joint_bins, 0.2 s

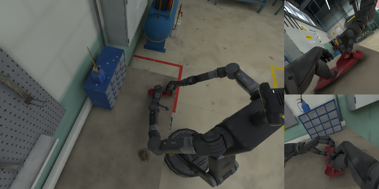R joints 76 19 -121 69 -128 -25 -86, 505 80 45, -28 83 -49, 91 39 15, 0, tips 14 39 124, 19 51 126, 4 50 126, -12 47 122, -27 49 109. L joints 35 44 -59 84 -3 12 55, 549 135 34, 50 -49 -72, -51 50 -70, 41, tips 16 -20 125, 21 -75 126, 4 -75 125, -12 -76 122, -28 -78 109. Torso joints 360. Camera 83 637 1169, 39 -27 -88, -51 -86 4

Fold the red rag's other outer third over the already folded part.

128 128 128 128 128 128 128 29 127 109 133 129 146 132 128 141 130 128 140 129 128 141 128 128 128 128 128 128 128 128 139 128 128 128 128 128 128 128 128 128 128 128 128 128 128 128 128
